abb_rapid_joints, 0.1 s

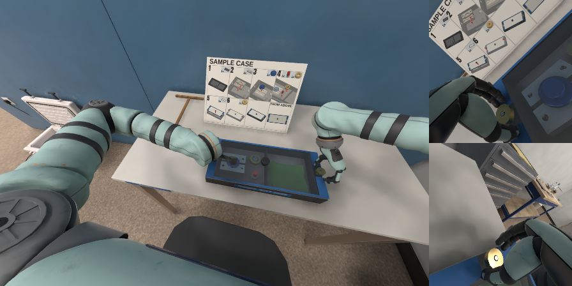R joints 83 58 -92 93 148 -128 -118, 418 -287 925, 0 1 -100, -83 -55 0, 42, tips 12 12 105, 18 67 106, 3 67 105. L joints 70 48 -79 130 73 -116 145, 402 102 923, -1 0 -100, -99 -15 1, 42, tips 12 -12 104, 18 -67 105, 3 -67 105. Torso joints 281. Base. Head 14 49. Camera 114 19 1400, 57 16 -80, 25 -97 -2
T_ROB_R: MoveAbsJ [83.0,58.3,-92.0,93.3,148.0,-127.9,-117.7], vmax, fine, tool0;
T_ROB_R: g_MoveTo 41.8;
T_ROB_R: Set_thumb [12.5,12.3,104.7];
T_ROB_R: Set_index [17.6,66.6,105.7];
T_ROB_R: Set_middle [3.4,66.8,105.5];
T_ROB_L: MoveAbsJ [69.6,47.7,-79.4,130.0,73.0,-116.4,144.6], vmax, fine, tool0;
T_ROB_L: g_MoveTo 42.2;
T_ROB_L: Set_thumb [12.4,-12.0,104.5];
T_ROB_L: Set_index [17.9,-66.6,105.2];
T_ROB_L: Set_middle [3.1,-67.0,105.4];
Set_torso [280.7];
Set_base [0.0,0.0,0.0];
Set_head [14.3,48.6];

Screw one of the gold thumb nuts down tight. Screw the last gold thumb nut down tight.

T_ROB_R: MoveAbsJ [83.1,58.1,-92.3,93.1,147.9,-128.0,-117.4], vmax, fine, tool0;
T_ROB_R: g_MoveTo 35.0;
T_ROB_R: Set_thumb [12.5,15.8,104.2];
T_ROB_R: Set_index [17.6,63.0,105.1];
T_ROB_R: Set_middle [3.4,64.3,105.0];
T_ROB_L: MoveAbsJ [69.7,47.8,-79.3,130.1,73.1,-116.4,144.5], vmax, fine, tool0;
T_ROB_L: g_MoveTo 35.0;
T_ROB_L: Set_thumb [13.0,-15.1,104.5];
T_ROB_L: Set_index [17.9,-63.6,105.2];
T_ROB_L: Set_middle [3.1,-65.0,105.4];
Set_base [0.0,0.2,0.0];
